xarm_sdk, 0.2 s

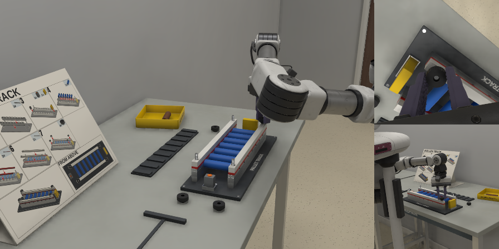R 526 -213 907, 0 0 -100, -42 91 0, 26. Base. Camera 811 1077 1354, -4 -94 -34, -100 4 -1
arm.set_servo_cartesian([525.6, -212.7, 907.1, -179.9, 0.2, -155.2])
arm.set_gripper_position(204)
base.move(0.0, 0.0, 0.0)

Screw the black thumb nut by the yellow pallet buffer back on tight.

arm.set_servo_cartesian([523.3, -212.1, 907.1, -179.9, 0.2, -186.7])
arm.set_gripper_position(4)
base.move(-0.1, 0.0, 0.0)
